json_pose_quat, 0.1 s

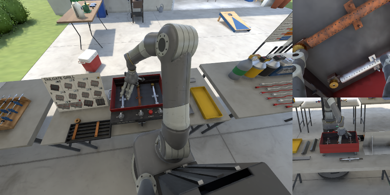R 561 113 125, -9 11 -99, -76 64 14, 149, tips 0 -81 180, 30 125 157, 0 91 178, -30 124 157. Base. Head -15 55. Camera 7 139 774, 56 -15 -82, -26 -97 0
{"arm": {"position": [0.561, 0.113, 0.125], "rotation": [0.019, 0.421, -0.904, -0.070], "gripper": 0.149, "thumb": [0.000, -0.081, 0.180], "index": [0.030, 0.125, 0.157], "middle": [0.000, 0.091, 0.178], "ring": [-0.030, 0.124, 0.157]}, "base": [0.000, 0.000, 0.000], "head": [-0.263, 0.960]}

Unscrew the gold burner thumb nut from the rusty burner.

{"arm": {"position": [0.563, 0.107, 0.113], "rotation": [0.041, 0.400, -0.911, -0.094], "gripper": 0.152, "thumb": [0.000, -0.094, 0.175], "index": [0.030, 0.124, 0.157], "middle": [0.000, 0.090, 0.178], "ring": [-0.030, 0.124, 0.158]}, "base": [0.000, 0.000, 0.001], "head": [-0.265, 0.959]}
